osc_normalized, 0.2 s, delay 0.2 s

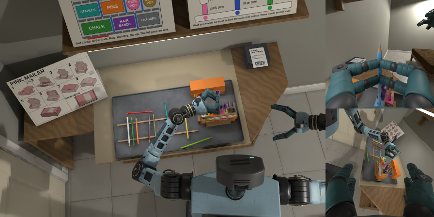R 356 -181 318, 15 88 -45, 87 10 49, 112, tips 19 -66 131, 19 66 131, -19 66 131, -19 -66 131. L 504 45 229, 44 -90 0, -90 -44 0, 0, tips 19 7 108, 19 -7 108, -19 -7 108, -19 7 109. Base. Camera -169 115 1729, 38 12 -92, 6 -99 -10

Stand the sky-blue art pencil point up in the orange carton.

[0.000, 0.000, 0.000, 0.000, 0.000, 0.000, -1.00, 0.000, 0.000, 0.000, 0.000, 0.000, 0.000, 0.000, 0.000, 0.000, 0.000, 0.000, 0.000, 0.004, -0.003, -0.136, 0.018, 0.004, 0.000, 1.00, 0.000, 0.000, 0.000, 0.000, 0.000, 0.000, 0.000, 0.000, 0.000, 0.000, 0.000, 0.000, 0.000, 0.000, 0.000]
